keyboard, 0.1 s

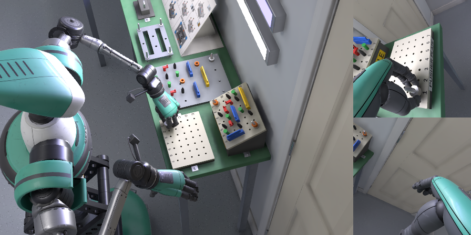R -69 1311 603, 0 100 0, 99 0 14, 96, tips 15 -12 123, 21 106 124, 4 106 125, -13 107 122, -28 104 102. L -110 1627 1036, 0 100 0, -71 0 71, 16, tips 14 -31 124, 24 -61 125, 6 -62 125, -10 -41 58, -21 -40 52. Base. Camera 1652, -4 84 55, 100 4 0

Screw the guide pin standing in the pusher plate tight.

L> e11 x15
